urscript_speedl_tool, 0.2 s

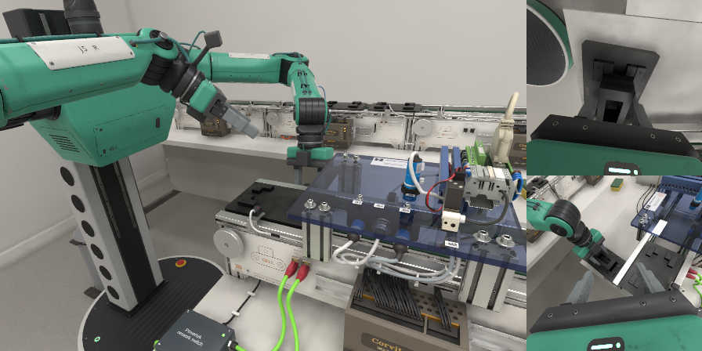R -45 156 579, 72 68 16, 23 0 -97, 76. L 90 376 679, -7 96 -26, 82 -9 -56, 50. Camera 426, -3 42 91, 100 8 0

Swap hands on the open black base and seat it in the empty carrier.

speedl(in_tool([0.000, 0.000, 0.000, 0.00, 0.00, 0.00]), a=5) # right
rq_move(79) # right
speedl(in_tool([0.012, 0.011, 0.025, 0.25, -0.01, -0.07]), a=5) # left
rq_move(163) # left
